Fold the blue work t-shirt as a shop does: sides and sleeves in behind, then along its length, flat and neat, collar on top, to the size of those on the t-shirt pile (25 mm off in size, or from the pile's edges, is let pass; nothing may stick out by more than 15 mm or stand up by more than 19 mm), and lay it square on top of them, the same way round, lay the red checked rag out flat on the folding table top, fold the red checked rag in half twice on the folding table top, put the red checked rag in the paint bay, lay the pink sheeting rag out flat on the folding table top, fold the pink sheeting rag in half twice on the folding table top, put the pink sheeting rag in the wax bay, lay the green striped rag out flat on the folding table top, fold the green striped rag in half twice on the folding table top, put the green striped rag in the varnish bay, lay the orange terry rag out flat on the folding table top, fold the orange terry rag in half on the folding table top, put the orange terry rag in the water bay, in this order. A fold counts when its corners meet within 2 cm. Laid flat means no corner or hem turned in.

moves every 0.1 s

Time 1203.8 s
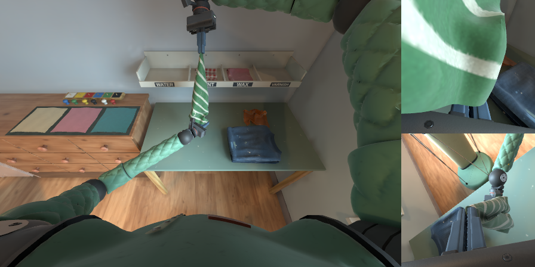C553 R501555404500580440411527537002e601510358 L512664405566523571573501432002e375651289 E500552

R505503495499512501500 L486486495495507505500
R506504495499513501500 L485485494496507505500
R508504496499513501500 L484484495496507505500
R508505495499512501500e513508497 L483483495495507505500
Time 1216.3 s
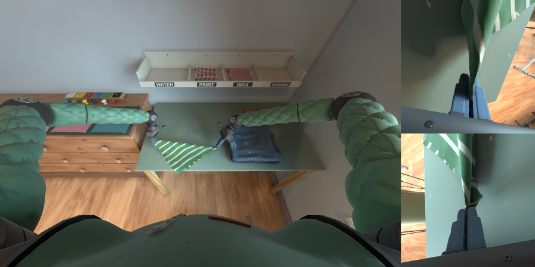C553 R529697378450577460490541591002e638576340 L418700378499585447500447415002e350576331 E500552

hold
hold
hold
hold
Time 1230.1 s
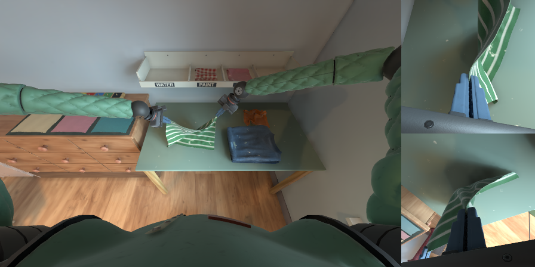C553 R526644405449586502570543443002e644533339 L453646392545581538500542409002e330543314 E500552

R500478510492517501500e493489504 L499478518494501498500
R500479509492516501500 L498480517494501499500e509491511
R501480509493516501500 L499481516494501499500e506502508
R501481509493516501500e496500503 L499481514494500498500
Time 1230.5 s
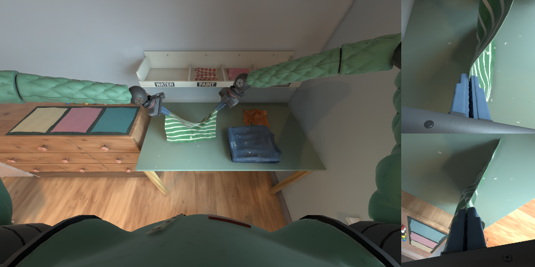C553 R527636409448585505552536423002e643525339 L452637400548583529500534406002e332538316 E500552

R501483507493515501500e501508501 L499482514495500498500
R502485507493514501500e499506502 L499482515495501499500
R502485508494512501500 L499484515495501499500
R501485508495510501500 L499484515495500499500
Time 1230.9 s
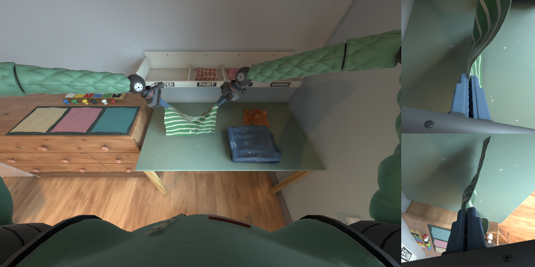C553 R527629413448585507534528410002e643524338 L451630407550584522500526403002e334536318 E500552

R500486508495509502500 L498485513496500499500
R500486508495509502500 L499485513496500500500
R501486507496509501500 L500487512496500500500
R502487507495509501500 L500486512497500499500
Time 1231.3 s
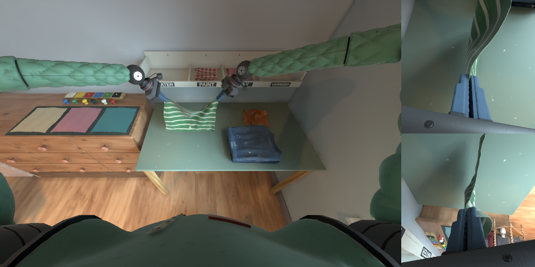C553 R527624417447585508521522405002e643521338 L450624413551584517500520402002e336536320 E500552

R503488506495509501500 L500488511496500499500
R503489506495509502500 L500488511496500500500
R502490506495509502500 L501489510496500500500e513501515
R502492505495509501500 L500490510496500499500e513502515
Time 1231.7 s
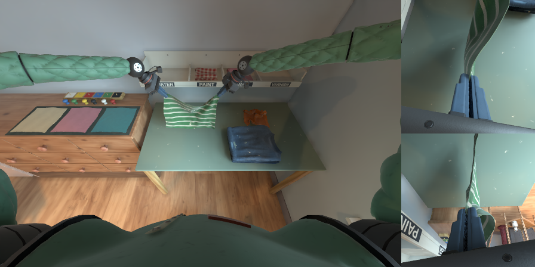C553 R528620420446584508507514401002e643519338 L450620418552585512500514401002e338536323 E500552

R502492505496509501500 L500491509497500499500e512501513
Re493503506 L500494504e511504511
R501497500499502500500
L500497498500500500500
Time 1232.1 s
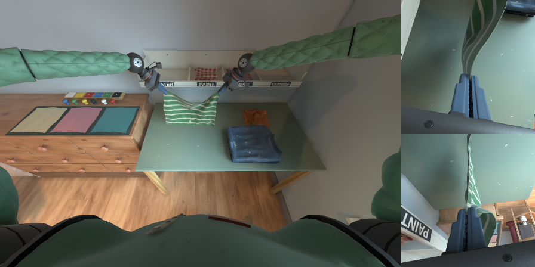C553 R528618422446584509499510401002e641517338 L450618421553585509500511401002e339535324 E500552

R501500498500500500500
hold
hold
hold
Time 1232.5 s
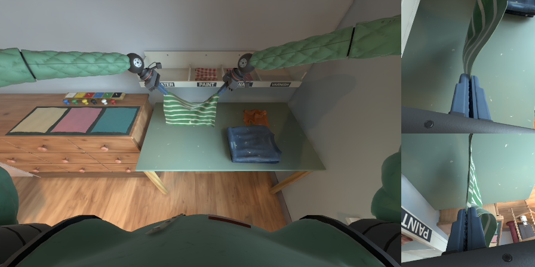C553 R528618422447584509499510401002e642517338 L449618421553584509500511401002e339535324 E500552

hold
hold
hold
hold
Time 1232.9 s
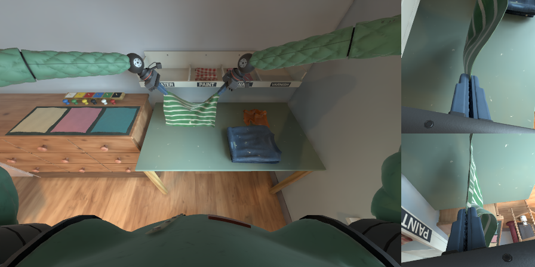C553 R528618422446584509499510401002e642517338 L449618421553585509500511401002e339535324 E500552

hold
hold
hold
hold
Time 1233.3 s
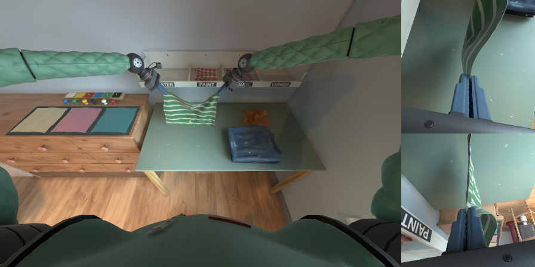C553 R528618422447584509499510401002e642517338 L449618421553585509500511401002e339535324 E500552

hold
hold
hold
hold
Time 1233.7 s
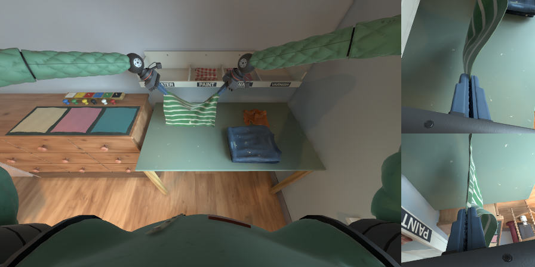C553 R528618422447584509499510401002e642517338 L449618421553585509500511401002e339535324 E500552

hold
hold
hold
hold
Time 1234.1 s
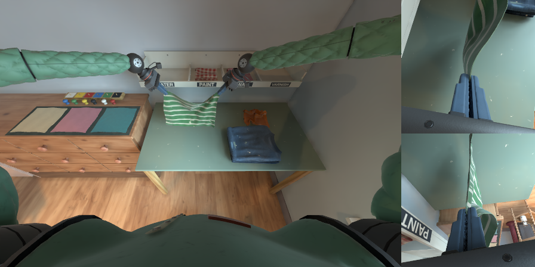C553 R528618422447584509499510401002e642517338 L449618421553585509500511401002e339535324 E500552

hold
hold
hold
hold
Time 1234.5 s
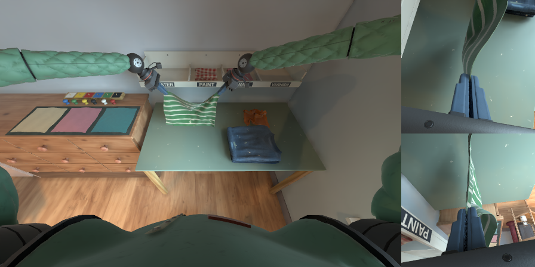C553 R528618422447584509499510401002e642517338 L449618421553585509500511401002e339535324 E500552

hold
hold
hold
hold
hold
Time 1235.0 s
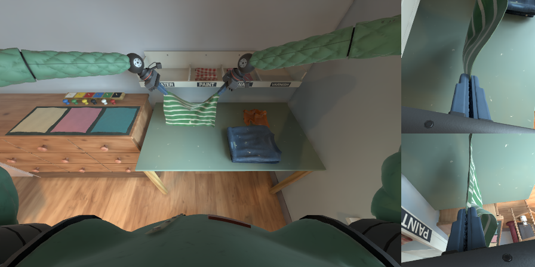C553 R528618422447584509499510401002e642517338 L449618421553585509500511401002e339535324 E500552

hold
hold
hold
R501499500 L499499500499500500500
R502499501499500500500 L496500502
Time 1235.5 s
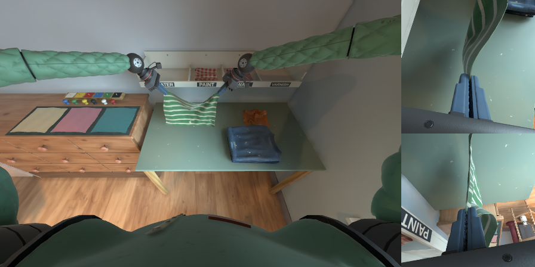C553 R528618422447584509499510401002e641517338 L449618421553585509500510401002e339535324 E500552

R502501503 L493502503
R503503504499500500500 L491503504499500500500
R503503504499500500500 L491504504
R503503504499500500500 L493504504498500501500
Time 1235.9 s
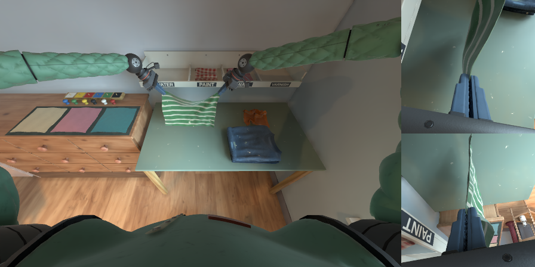C553 R529620424447584507499508400002e641519339 L445620424553585507500509400002e339537324 E500552

R503505503499500500500 L495504503
R503506502 L497504503499500500500
R502506502 L498505502
R502506502 L499506502
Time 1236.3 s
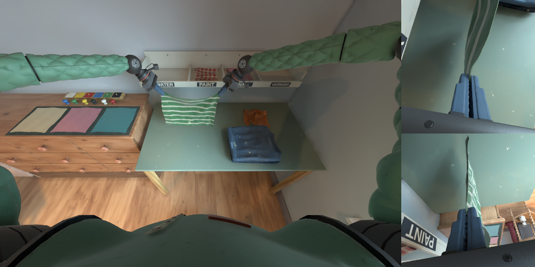C553 R530623426447584507499507400002e640522340 L443623425553585506500507400002e340539325 E500552

R502507502 L499508503
R502508502 L499509503e511507512
R501509502 L499509502
R501509502 L500508501
